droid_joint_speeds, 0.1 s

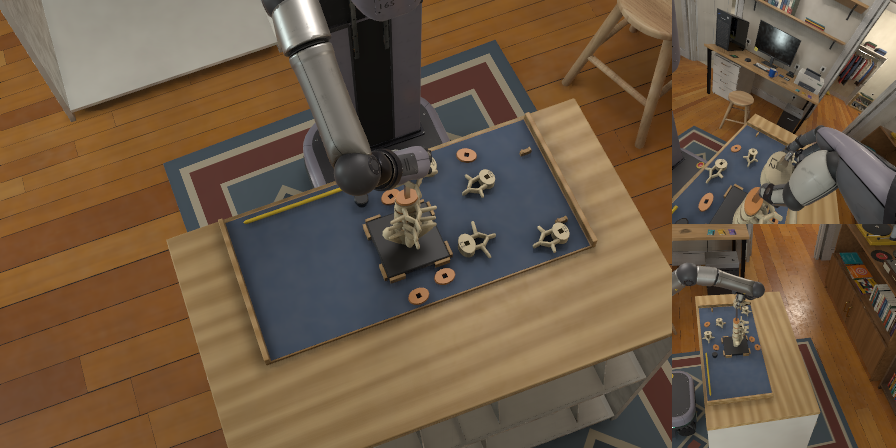R joints 140 14 6 76 24 -84 -84, 473 -117 1120, -40 4 -92, 12 99 -1, 25, tips 11 14 104, 12 65 105, 6 38 52, -9 37 47. Torso joints 808. Base. Camera 1181 -386 2475, -43 8 -90, 33 94 -7

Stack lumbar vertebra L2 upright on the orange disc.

[-0.32, 0.01, -0.02, 0.11, 0.04, 0.34, -0.28, 0.88, 0.000, 0.000, 0.000, 0.000, 0.000, 0.000, 0.000, 0.000, 0.000, 0.000, 0.000, 0.000, -0.002, 0.000, 0.000, 0.00]
